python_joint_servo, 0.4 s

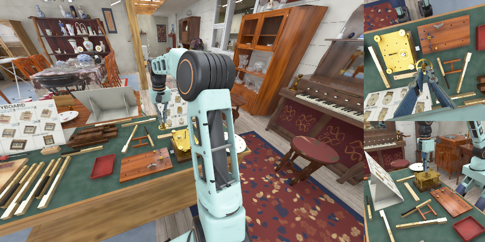R joints 12 26 17 77 -8 78 5, 565 -4 210, 0 0 -100, 0 100 0, 9. Torso joints 230. Base. Camera 2 103 603, 76 -30 -58, -37 -93 0
arm.servo_j([0.211, 0.462, 0.299, 1.347, -0.135, 1.356, 0.086])
arm.gripper.move(0.009)
torso.move(0.230)
base.move(0.000, 0.000, 0.000)

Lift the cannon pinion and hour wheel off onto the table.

arm.servo_j([0.162, 0.537, 0.293, 1.373, -0.154, 1.253, 0.140])
arm.gripper.move(0.000)
